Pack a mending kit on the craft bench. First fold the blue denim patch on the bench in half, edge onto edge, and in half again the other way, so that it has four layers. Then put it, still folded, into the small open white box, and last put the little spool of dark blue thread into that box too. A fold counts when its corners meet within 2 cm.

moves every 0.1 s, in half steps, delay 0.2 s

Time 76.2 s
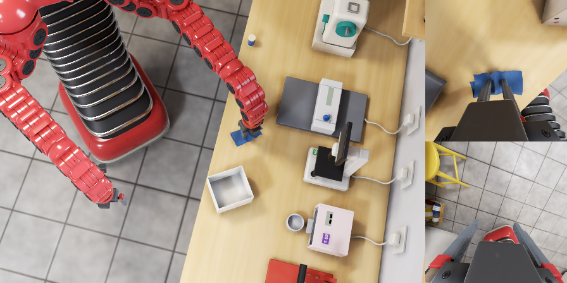C571 R421907331500600500400500500080e386831365 L542914398500600501412501452023e512835436

hold
L497504501500500500506
hold
hold
hold
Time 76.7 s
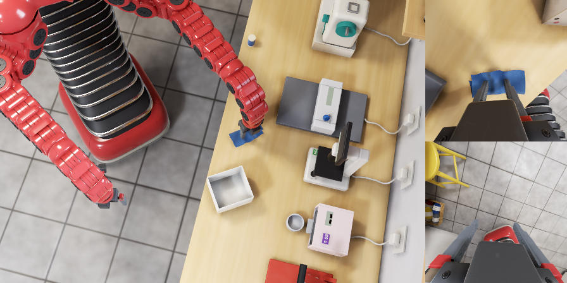C571 R421907331500600500400500500080e386831365 L542914398500600500412501452035e512835437

L497504501500500500507
hold
hold
hold
L497504501500500500505
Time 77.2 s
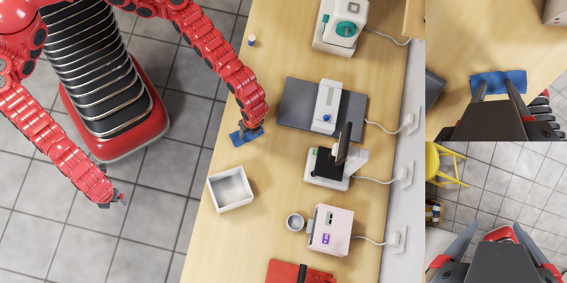C571 R421907331500600500400500500080e386831365 L542914398500600500412500452042e512835437

hold
hold
hold
L494504501500502500505
hold
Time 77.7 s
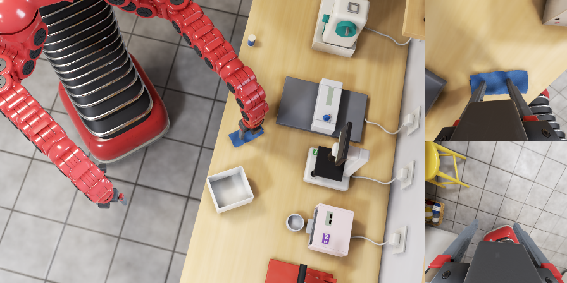C571 R421907331500600500400500500080e386831365 L542914398500600500412500452046e512835437

hold
L497504501
hold
hold
hold
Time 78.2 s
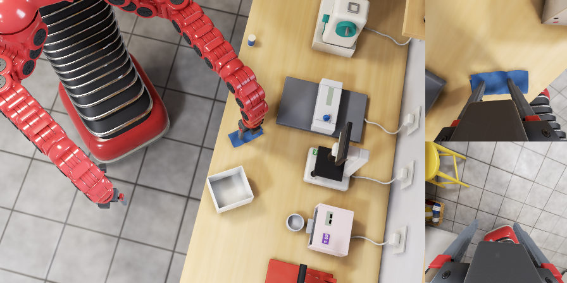C571 R421907331500600500400500500080e386831365 L542914398500600500412500453050e512835437

L497496501
L497488501500500500490
L496480499500498500500
L495478497500498500490
L493484496500498500492
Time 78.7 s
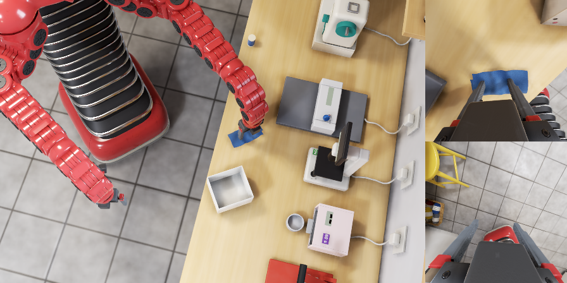C571 R421907331500600500400500500080e386831365 L542913397500600500412500453045e512835437

L492494495
L493502496
L495506497
L497508501
